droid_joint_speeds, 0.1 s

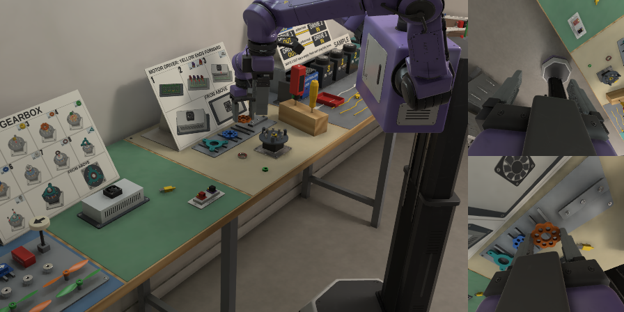R joints 123 48 21 102 -57 -54 117, 477 -342 61, 0 0 -100, -94 -35 0, 55. L joints 164 26 19 101 -5 -87 48, 480 251 374, 0 0 -100, 0 -100 0, 94. Torso joints 843. Base. Camera 607 1484 895, -5 -88 -48, -100 4 2

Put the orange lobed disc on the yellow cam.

[0.31, 0.08, 0.03, 0.37, -0.06, -0.24, 0.02, 0.52, 0.02, 0.01, -0.01, 0.02, 0.00, 0.00, 0.00, 0.00, -0.001, 0.000, 0.000, 0.00]
